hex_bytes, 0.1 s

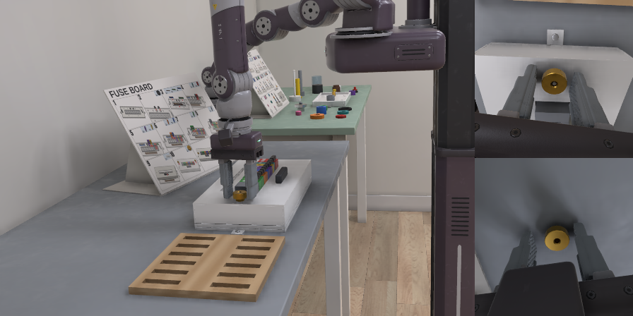R -87 409 2002, 0 100 0, 30 0 95, 48. L -16 350 1210, 1 100 0, -92 1 39, 41. Base. Camera 427, -1 22 97, 100 6 0

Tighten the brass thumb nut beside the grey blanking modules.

8008008008008008007E4800800800800800800918800800800
